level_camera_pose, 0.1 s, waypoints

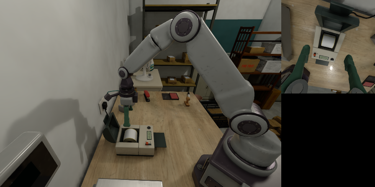R -58 366 427, -1 100 -1, 4 1 100, 100. Camera 572, 0 50 87, 100 0 0
R485591357499600499504501600100

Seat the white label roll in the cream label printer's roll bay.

done
